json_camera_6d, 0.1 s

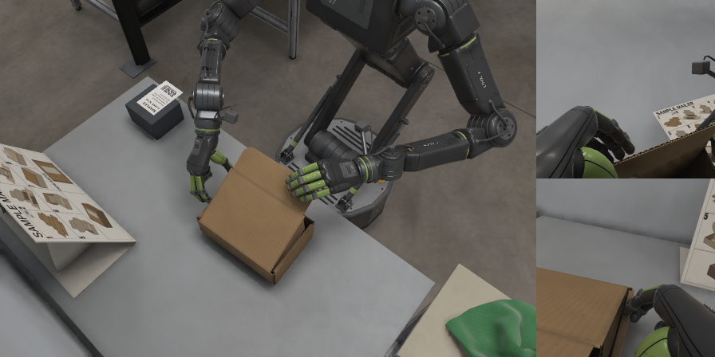R -118 22 1083, 43 72 55, -67 66 -34, 72, tips 17 3 125, 23 90 125, 6 90 125, -10 40 66, -22 39 60. L 61 11 980, -85 36 37, 44 10 89, 23, tips 15 -28 124, 21 -65 125, 4 -67 125, -12 -66 122, -28 -68 109. Base. Camera 1801, -2 -53 -85
{"right": {"position": [-0.118, 0.022, 1.083], "rotation": [0.607, 0.228, -0.761, -0.671, 0.660, -0.337], "gripper": 0.072, "thumb": [0.017, 0.003, 0.125], "index": [0.023, 0.090, 0.125], "middle": [0.006, 0.090, 0.125], "ring": [-0.010, 0.040, 0.066], "little": [-0.022, 0.039, 0.060]}, "left": {"position": [0.061, 0.011, 0.980], "rotation": [-0.284, -0.927, 0.247, 0.436, 0.105, 0.894], "gripper": 0.023, "thumb": [0.015, -0.028, 0.124], "index": [0.021, -0.065, 0.125], "middle": [0.004, -0.067, 0.125], "ring": [-0.012, -0.066, 0.122], "little": [-0.028, -0.068, 0.109]}, "base": [0.000, 0.000, 0.000]}

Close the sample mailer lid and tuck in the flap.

{"right": {"position": [-0.119, 0.030, 1.101], "rotation": [0.607, 0.255, -0.753, -0.677, 0.661, -0.322], "gripper": 0.070, "thumb": [0.005, 0.007, 0.124], "index": [0.021, 0.093, 0.125], "middle": [0.006, 0.090, 0.125], "ring": [-0.010, 0.040, 0.066], "little": [-0.021, 0.039, 0.060]}, "left": {"position": [0.061, 0.012, 0.980], "rotation": [-0.284, -0.927, 0.246, 0.436, 0.103, 0.894], "gripper": 0.017, "thumb": [0.015, -0.027, 0.124], "index": [0.021, -0.064, 0.125], "middle": [0.004, -0.065, 0.125], "ring": [-0.012, -0.066, 0.122], "little": [-0.028, -0.067, 0.109]}, "base": [0.000, 0.000, 0.000]}
